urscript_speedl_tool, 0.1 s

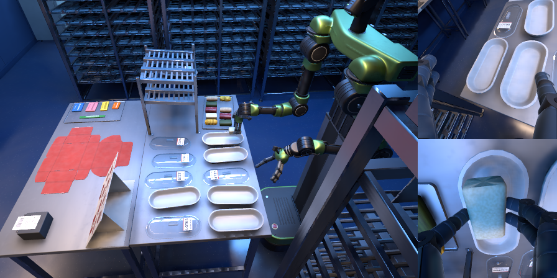R 187 1188 1330, -15 99 -2, 5 -1 -100, 43, tips 0 -30 145, 12 30 146, -12 30 146. L 292 1025 822, -70 51 -50, -37 35 86, 126, tips 0 75 145, 12 -74 147, -12 -74 147. Base. Camera 1289, 0 69 72, 100 0 0

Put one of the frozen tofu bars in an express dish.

speedl(in_tool([0.000, 0.000, 0.000, 0.00, 0.00, 0.00]), a=5) # right
rq_move(197) # right
set_thumb([0.000, 0.000, 0.000]) # right
set_index([0.000, 0.000, 0.000]) # right
set_middle([0.000, 0.000, 0.000]) # right
speedl(in_tool([0.000, 0.000, 0.000, 0.00, 0.00, 0.00]), a=5) # left
rq_move(0) # left
set_thumb([0.000, 0.000, 0.000]) # left
set_index([0.000, 0.000, 0.000]) # left
set_middle([0.000, 0.000, 0.000]) # left
set_base([0.000, 0.000, 0.00])
